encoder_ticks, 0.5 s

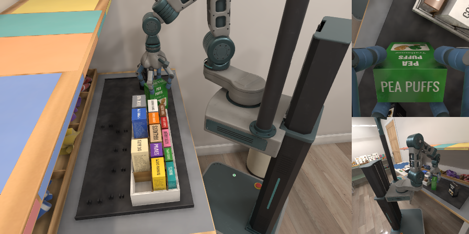R joints 16 -54 -2 134 0 48 17, 429 116 143, 0 0 -100, 93 36 0, 91, tips 0 -55 158, 55 0 157, 0 55 157, -55 0 157. Torso joints 591. Base. Camera -158 868 704, 42 -66 -62, -85 -53 -1
2233,1428,2022,3568,2052,2599,2239,91,0,-55,158,55,0,157,0,55,157,-55,0,157,591,0,0,2048

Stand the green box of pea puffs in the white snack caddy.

2234,1428,2022,3568,2052,2600,2239,75,0,-47,158,47,0,157,0,47,157,-47,0,157,591,0,0,2048
